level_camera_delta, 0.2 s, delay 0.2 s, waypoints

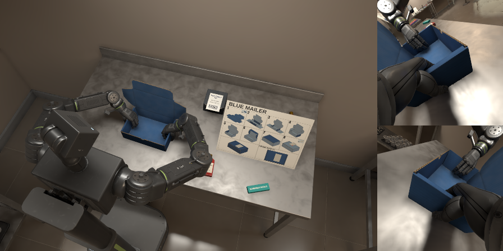R -110 1426 739, -6 98 -19, -94 0 33, 19, tips 12 25 105, 17 54 105, 3 58 105, -11 52 102, -23 54 92. L -330 1425 821, -7 98 -18, -94 0 35, 19, tips 13 -25 105, 18 -56 105, 4 -59 105, -11 -54 102, -23 -55 92. Base. Camera 1444, 0 87 50, 100 0 0

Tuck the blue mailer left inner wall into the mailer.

R500501499499500501485t501507498i500500500m500500500r501501500l500500500 L494519492494499502485t501495499i500500500m500500500r500502500l500501500 B500500500
